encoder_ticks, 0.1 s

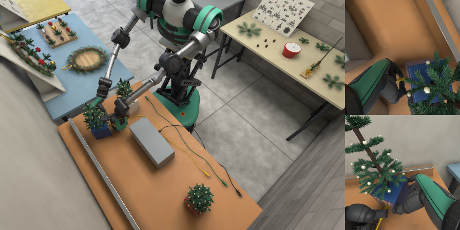R joints 58 15 -59 56 -155 27 -88, 724 -21 837, 33 69 -65, 90 -43 0, 55, tips 17 6 127, 12 107 122, 7 45 63, -10 43 56, -22 42 51. L joints 76 -8 -33 9 38 -62 95, 696 34 812, 14 -75 -65, -22 -66 72, 1, tips 14 -35 106, 19 -56 108, 7 -46 62, -10 -43 56, -22 -42 51. Torso joints 258. Base. Camera 890 621 1776, -42 -31 -85, -62 78 2
2710,2223,1371,2684,282,2357,1051,55,17,6,127,12,107,122,7,45,63,-10,43,56,-22,42,51,2918,1962,1674,2151,2481,1342,3134,1,14,-35,106,19,-56,108,7,-46,62,-10,-43,56,-22,-42,51,258,0,0,2048

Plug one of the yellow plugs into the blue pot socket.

2723,2214,1354,2662,321,2341,1021,41,16,31,125,16,64,127,7,45,63,-11,43,55,-22,42,50,2911,1965,1673,2167,2480,1337,3139,0,19,-52,95,22,-39,97,7,-46,62,-10,-43,55,-22,-42,51,257,0,0,2048
